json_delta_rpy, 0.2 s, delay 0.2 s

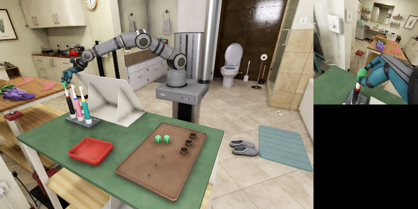R 535 -486 232, 55 -3 -84, 0 -100 3, 9, tips 13 23 104, 13 53 106, 5 38 53. Base. Camera 1044 420 507, -78 -46 -43, -49 87 -4

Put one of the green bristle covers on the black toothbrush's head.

{"arm": {"grip": 0.10, "thumb": {"thumb_x": -0.9, "thumb_y": -10.4, "thumb_z": 2.5}, "index": {"index_x": -1.3, "index_y": 11.0, "index_z": 3.1}}}
